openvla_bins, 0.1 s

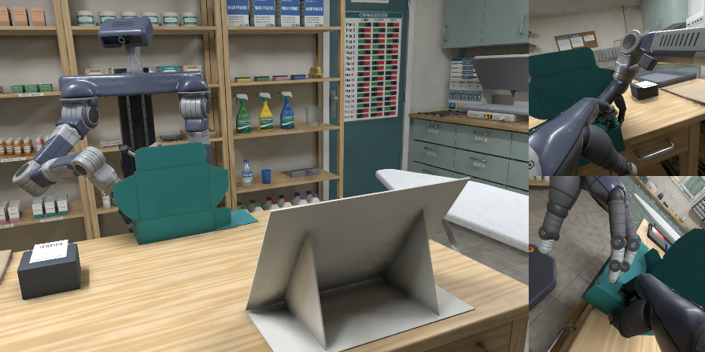R -394 150 1303, -1 98 22, 91 -8 40, 4, tips 16 38 123, 21 57 124, 4 58 124, -12 58 121, -27 59 109. L -431 74 1386, -30 90 -33, -37 21 91, 90, tips 15 5 125, 21 -99 125, 4 -99 125, -12 -100 121, -28 -100 105. Base. Camera 1347, -3 -97 -25

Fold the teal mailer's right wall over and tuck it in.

128 128 128 128 128 128 0 128 128 128 128 128 128 128 128 128 128 128 128 128 128 128 128 128 128 128 128 128 240 128 128 128 128 128 128 128 128 128 128 128 128 128 128 128 128 128 128
